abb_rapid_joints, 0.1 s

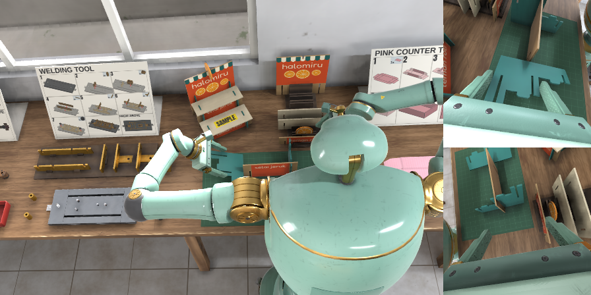R joints 112 30 -117 119 -96 41 -17, 394 -3 154, -1 53 -85, 100 1 -1, 107. L joints 4 80 -18 106 -80 73 -109, 363 339 76, 2 -69 -72, -100 -2 -1, 93. Torso joints 311. Base. Camera -429 196 1507, 51 9 -86, 1 -100 -10
T_ROB_R: MoveAbsJ [111.7,30.2,-117.0,119.4,-95.5,40.7,-17.4], vmax, fine, tool0;
T_ROB_R: g_MoveTo 107.1;
T_ROB_L: MoveAbsJ [3.9,80.0,-18.1,105.7,-80.2,73.3,-109.0], vmax, fine, tool0;
T_ROB_L: g_MoveTo 92.9;
Set_torso [311.0];
Set_base [0.0,0.0,0.0];

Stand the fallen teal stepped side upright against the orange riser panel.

T_ROB_L: MoveAbsJ [7.0,83.6,-19.2,114.2,-89.7,71.6,-95.4], vmax, fine, tool0;
T_ROB_L: g_MoveTo 83.1;
Set_base [0.0,-0.1,0.0];
